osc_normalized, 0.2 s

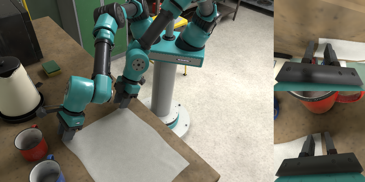R 914 -241 25, 38 -27 -88, -59 -81 -1, 29. L 714 -95 28, 40 -27 -88, 59 81 2, 30. Camera 1313 131 679, -71 -19 -68, -26 97 0

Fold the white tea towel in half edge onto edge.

[0.017, -0.008, -0.040, 0.000, 0.000, 0.000, 0.37, 0.015, -0.003, -0.035, 0.000, 0.000, 0.000, 0.36]
